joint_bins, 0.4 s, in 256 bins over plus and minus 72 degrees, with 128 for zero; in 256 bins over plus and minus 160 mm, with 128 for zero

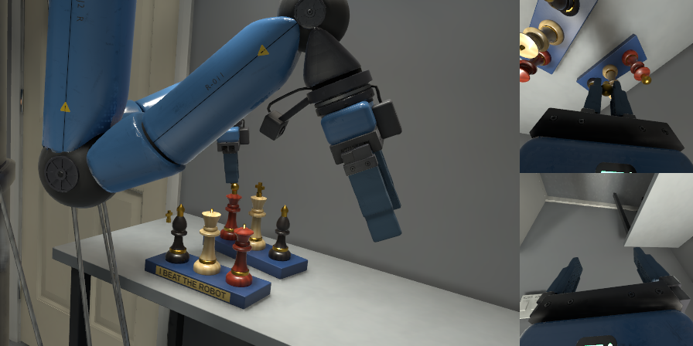R joints 26 -10 144 0 -107 4, 375 -358 328, 41 -20 -89, 49 87 3, 94. L joints 22 -12 128 0 -104 -38, 363 329 215, 18 8 -98, 27 96 12, 20. Torso joints 831. Base. Camera 86 -852 467, 27 94 -19, 96 -26 10

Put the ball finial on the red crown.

128 128 128 128 128 128 255 111 123 131 129 128 174 0 128 128 128 128
